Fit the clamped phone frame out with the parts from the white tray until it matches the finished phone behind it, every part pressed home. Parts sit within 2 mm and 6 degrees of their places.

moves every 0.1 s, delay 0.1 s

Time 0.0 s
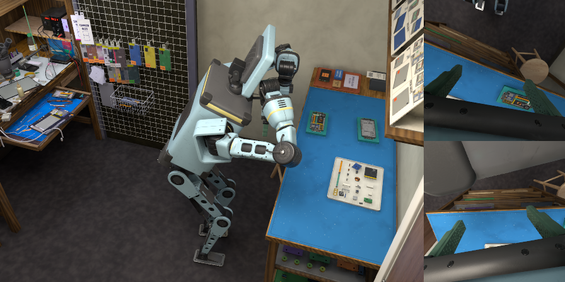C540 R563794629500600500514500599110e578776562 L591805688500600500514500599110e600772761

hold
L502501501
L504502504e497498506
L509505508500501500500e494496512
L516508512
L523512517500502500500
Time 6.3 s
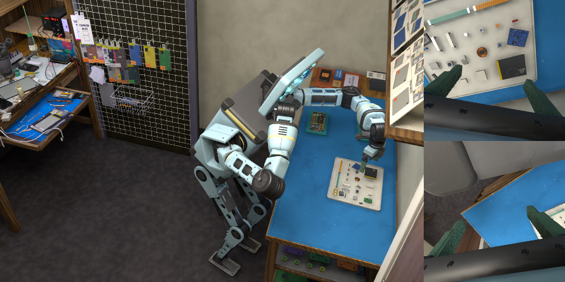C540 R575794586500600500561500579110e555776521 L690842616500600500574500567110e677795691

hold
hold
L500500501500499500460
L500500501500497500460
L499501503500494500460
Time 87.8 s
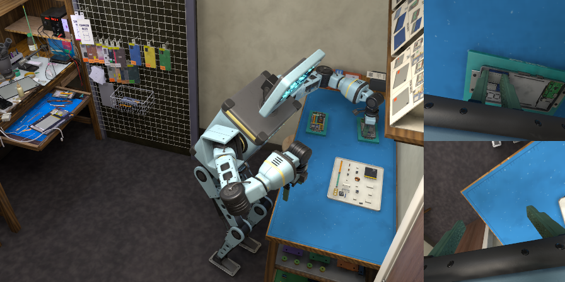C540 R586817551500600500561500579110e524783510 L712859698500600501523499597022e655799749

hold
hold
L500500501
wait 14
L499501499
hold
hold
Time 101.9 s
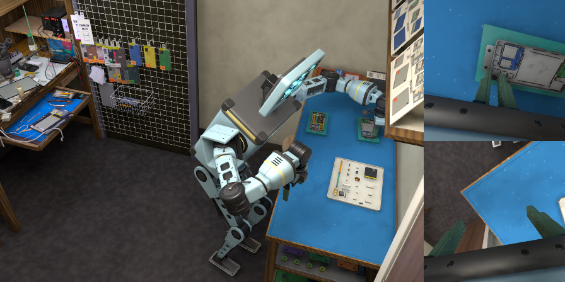C540 R586817551500600500561500579110e524783510 L723856692500600500523500597014e662801739

L500505499
L500504498
hold
hold
hold
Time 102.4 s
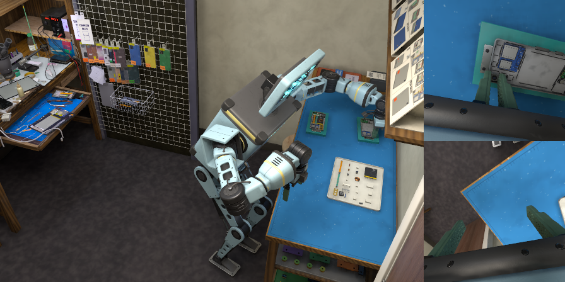C540 R586817551500600500561500579110e524783510 L723858692500600500523500597014e662802739

hold
L499500501
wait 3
L500500500500500500505
hold
hold
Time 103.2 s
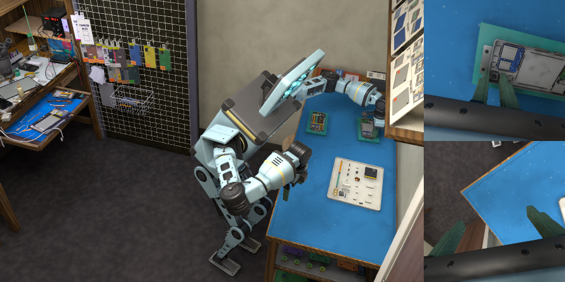C540 R586817551500600500561500579110e524783510 L723858693500600500523500597019e662802740

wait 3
L500499500
L501496500
L501496500500500500492
L500498499
hold
hold
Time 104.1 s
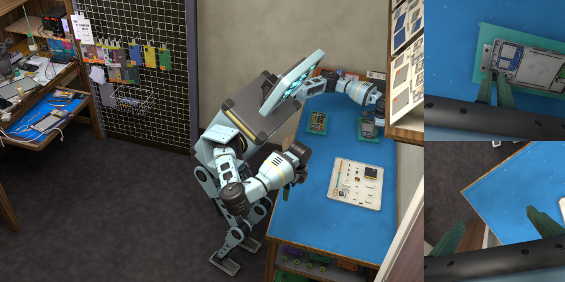C540 R586817551500600500561500579110e524783510 L723857693500600500523500597011e662802740

L500500500500500500490
hold
hold
L500502500
L499503500
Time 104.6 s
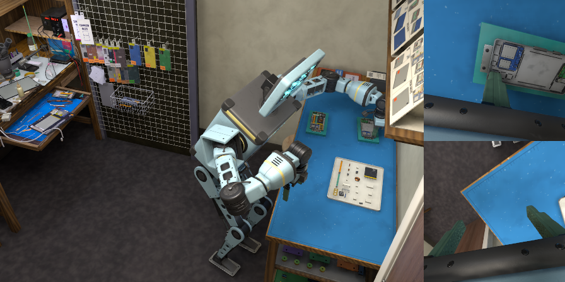C540 R586817551500600500561500579110e524783510 L723857692500600500523500597000e662802740

L499503500
L500502500
hold
L500502499
hold
L500503499
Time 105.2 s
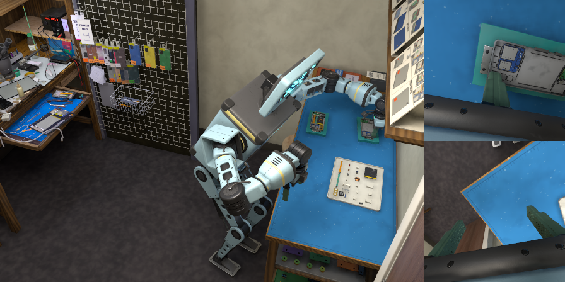C540 R586817551500600500561500579110e524783510 L723858692500600500523500597000e662802740

L500504500
L500505500
hold
L501501500
L500501500
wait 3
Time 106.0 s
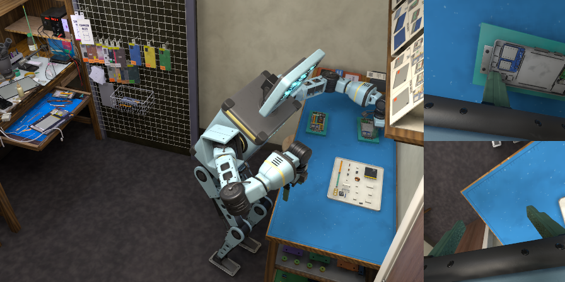C540 R586817551500600500561500579110e524783510 L723858692500600500523500597000e662802740

hold
L500501500
hold
L500498500
L499493499500500500517
L497485497
L494478495
L486482486500501500500
L478492473500502500500
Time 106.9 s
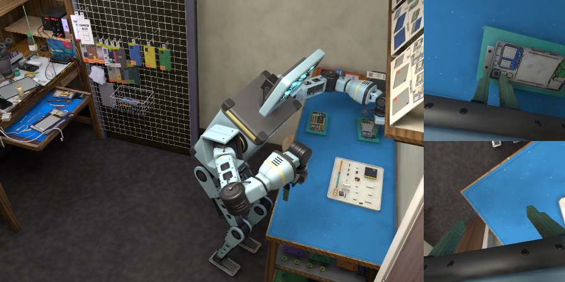C540 R586817551500600500561500579110e524783510 L721852691500600500523500597017e662801740

L472500465500503500500
L470503462
L469503461500502501500
L468502461499503501500
L469501461499503500500e509501485
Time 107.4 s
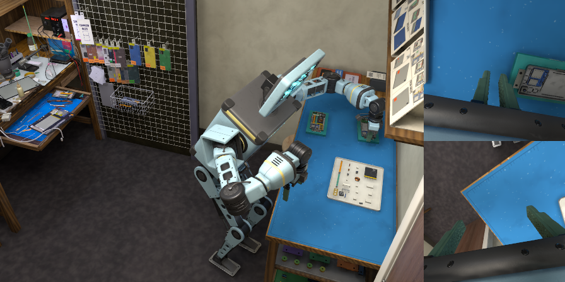C540 R586817551500600500561500579110e524783510 L707851673501600500527500596017e664802737

L469500462500502500500
L470500462500502501500
L470501462500503501500
L470503462
L470503463500502500500
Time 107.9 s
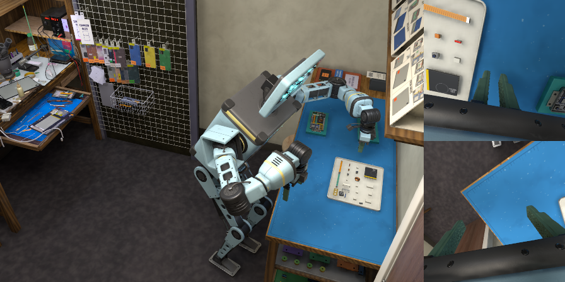C540 R586817551500600500561500579110e524783510 L691851652500600500531500595017e669804726

L470503462499503500500e510504468
L472502459
L474504458500501500500
L477508459
L483514467
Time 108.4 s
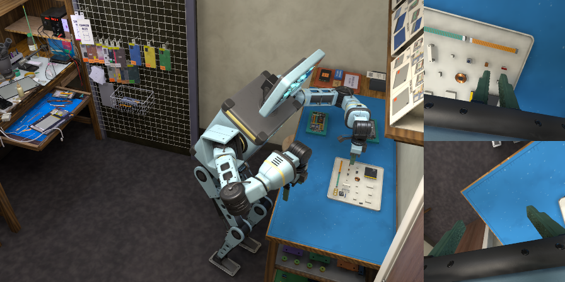C540 R586817551500600500561500579110e524783510 L676853631500600500534500594017e675807708

L490518478
L495516490
L499511498
L501506501
L501504500
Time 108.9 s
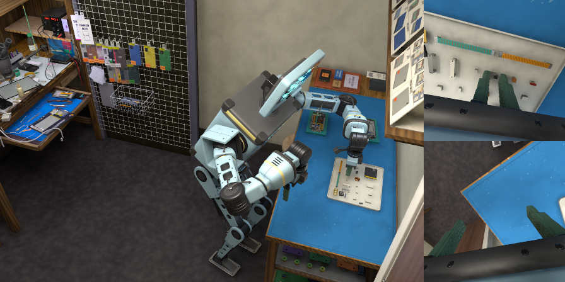C540 R586817551500600500561500579110e524783510 L671860621500600500535500594017e676812697

L500502500
L500501500e500497501
hold
hold
hold
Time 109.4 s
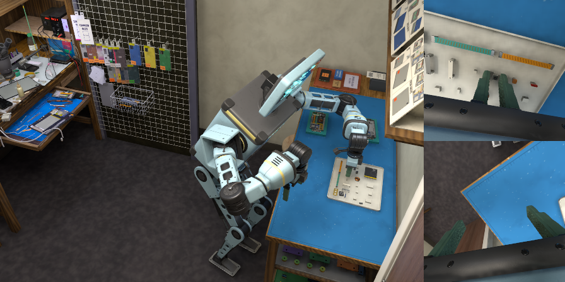C540 R586817551500600500561500579110e524783510 L671861621500600500535500594017e675811698

hold
L500500501
L500501501
hold
hold
hold
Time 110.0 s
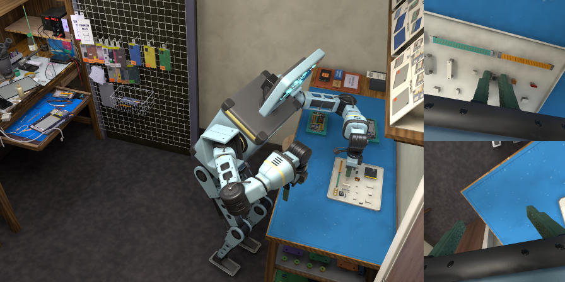C540 R586817551500600500561500579110e524783510 L671862621500600500535500594017e675812698

hold
L499499500
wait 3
L500500500500500500497
hold
L500500500500500500497
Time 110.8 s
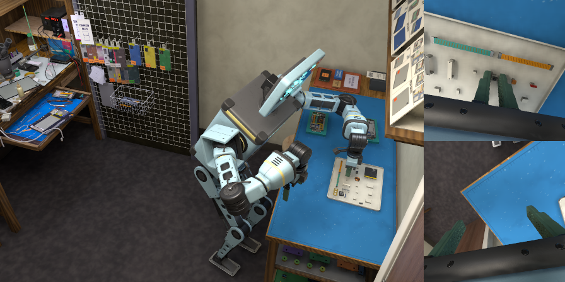C540 R586817551500600500561500579110e524783510 L670862621500600500535500594014e675811698

hold
L500500500500500500497
hold
L500500500500500500497
hold
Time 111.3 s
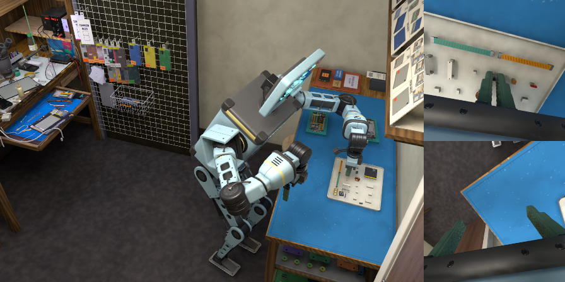C540 R586817551500600500561500579110e524783510 L670862621500600500535500594009e675811698

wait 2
L501496500
L501490501
L503481504
L507477509
L516483522
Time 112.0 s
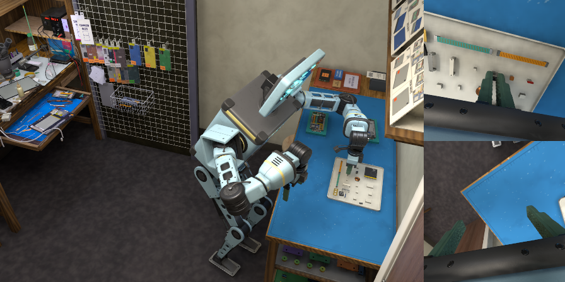C540 R586817551500600500561500579110e524783510 L671857622500600500535500594008e676810699

L524494535500499501500
L528499542500497500500
L528500543500497500500e491492541
L529500544500498500500
L531500545500498500500
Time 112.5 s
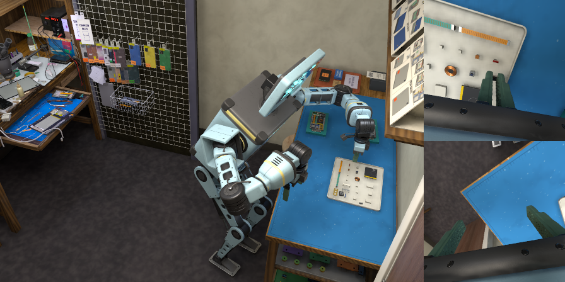C540 R586817551500600500561500579110e524783510 L683853640500600499532500595008e673806716

L530502544501498500500
L529502542501498500500
L529499541500497500500
L530497541500497500500
L530499541500498500500
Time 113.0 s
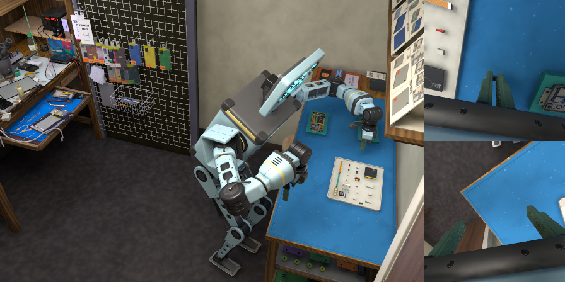C540 R586817551500600500561500579110e524783510 L699853663500600500528500596008e666803733

L530500542501498500500
L529500542501498500500
L529500541500498499500
L530501542500498499500
L529502541
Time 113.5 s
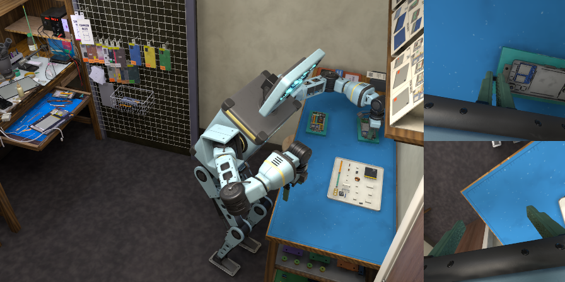C540 R586817551500600500561500579110e524783510 L714853686499600500524500597008e661802741

L523507532
L515512521
L508512509
L502509502
L500506499
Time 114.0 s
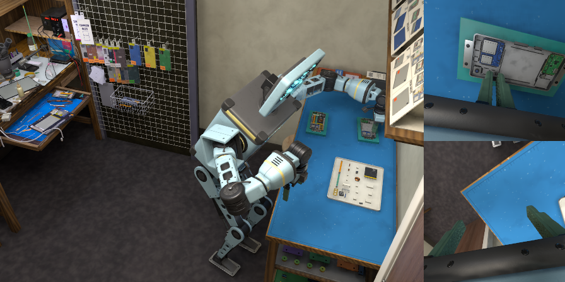C540 R586817551500600500561500579110e524783510 L725857700500600500523500597008e660802742

L499503499
hold
L500500500
hold
hold
L498501499
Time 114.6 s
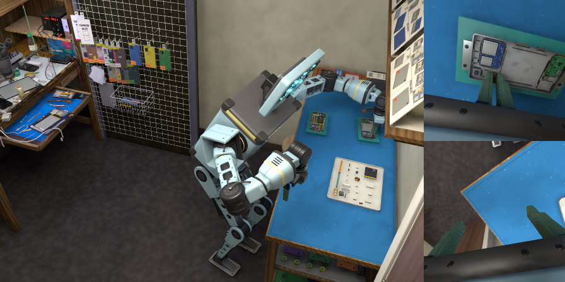C540 R586817551500600500561500579110e524783510 L725858700500600500523500597008e660802742

L497501498
L497502498
hold
L499501499
hold
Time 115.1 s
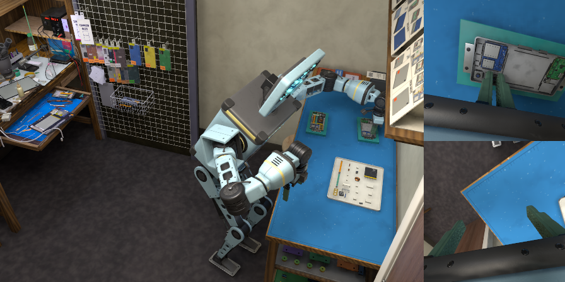C540 R586817551500600500561500579110e524783510 L724859699500600500523500597008e660802742

hold
L500500500
hold
L500500500
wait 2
L500500500500500500505
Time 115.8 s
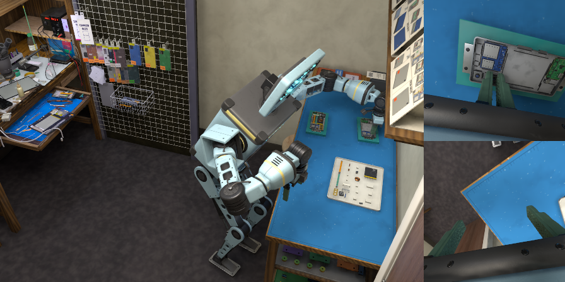C540 R586817551500600500561500579110e524783510 L724859700500600500523500597008e660802742

hold
hold
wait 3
L500497500
L500495500e500495500
L499491500
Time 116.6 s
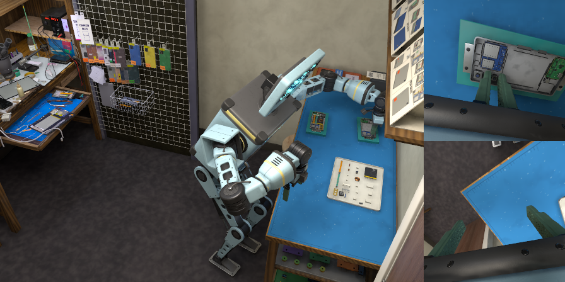C540 R586817551500600500561500579110e524783510 L724859700500600500523500597013e660802742

L498488499500500500506
L496486494500502500500
L494485488500505500500
L491491482500510500500
L489497478500515500500
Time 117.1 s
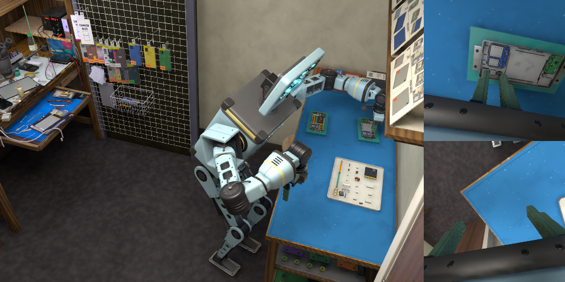C540 R586817551500600500561500579110e524782510 L721852696500600500528500596019e660800742

L488500477500517501500
L488500478500517501500
L488500479500517500500
L488500478500517500500
L487500478500516500500
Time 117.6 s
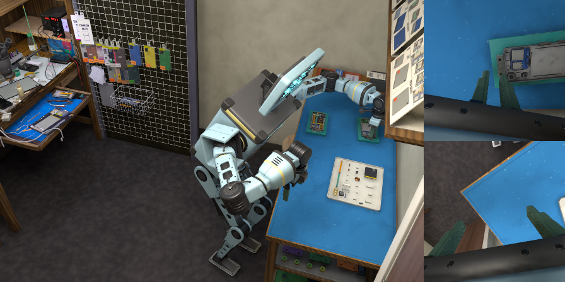C540 R586817551500600500561500579110e524782510 L715852684500600500556500583019e662801740

L487499478499516500500
L487499478499517500500e505499493
L487500478500517500500
L487500479500517500500
L488500479500516500500
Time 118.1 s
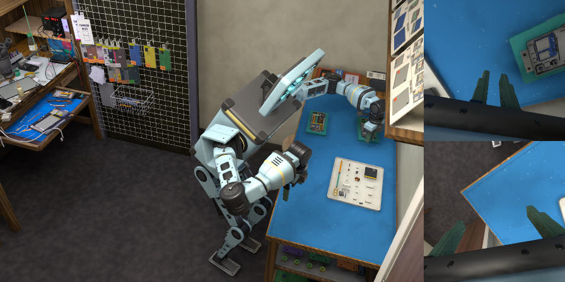C540 R586817551500600500561500579110e524783510 L708851672500600500579500561019e664802736

L488502478500516501500
L487502477500517501500
L487501477500517500500
L487500477500517500500
L488500477500516500500e507499486
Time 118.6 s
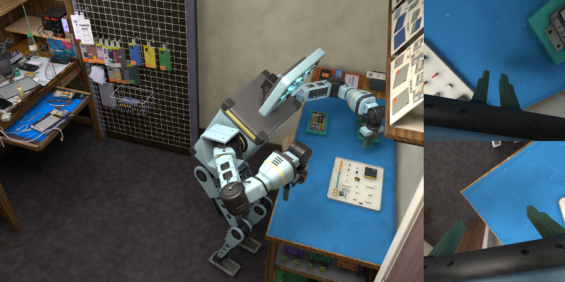C540 R586817551500600500561500579110e524783510 L702852660500600500594500534019e668804730

L488500477499516500500
L488500477499517500500
L488500478500517500500
L487501478500517500500
L487501478500516500500
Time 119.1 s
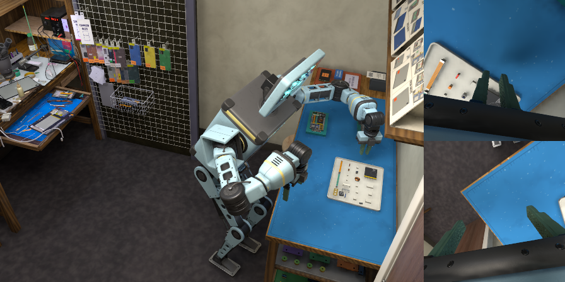C540 R586817551500600500561500579110e524783510 L695852648500600500600500503019e671804722

L487501479500516500500
L487502480500517500500
L486503479500517500500
L487503478500516500500
L488503477500510500500
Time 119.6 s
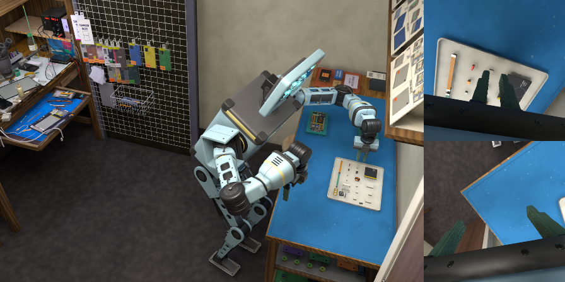C540 R586817551500600500561500579110e524783510 L688853636500600500596500472019e674806712

L489504477499505500500
L490508479e503502483
L492511483500500500500
L495513490
L498513495
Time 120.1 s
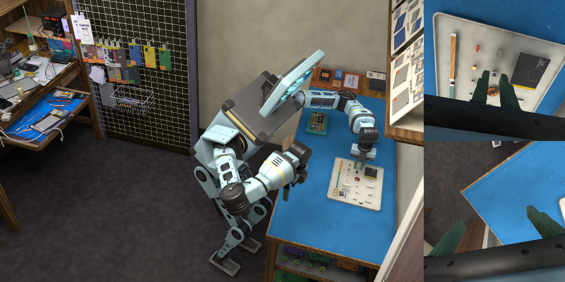C540 R586817551500600500561500579110e524783510 L683857625500600500594500465019e676808703

L500510499
L501505500
hold
L500502500
hold
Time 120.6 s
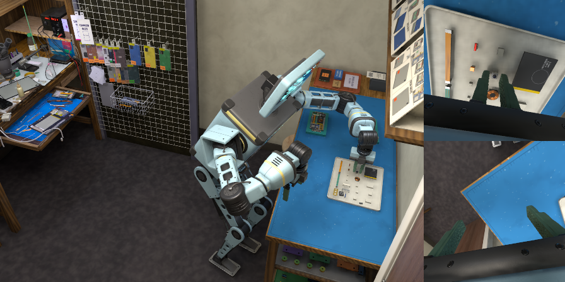C540 R586817551500600500561500579110e524783510 L683861625500600500594500465019e676810702

hold
hold
L500501500
L501502500
L501502500
hold
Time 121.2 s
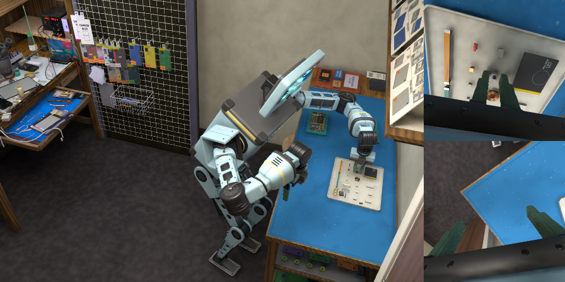C540 R586817551500600500561500579110e524783510 L683861625500600500594500465019e676810702

hold
L500500500500500500497
hold
L500500500500500500497
hold
L500500500500500500497
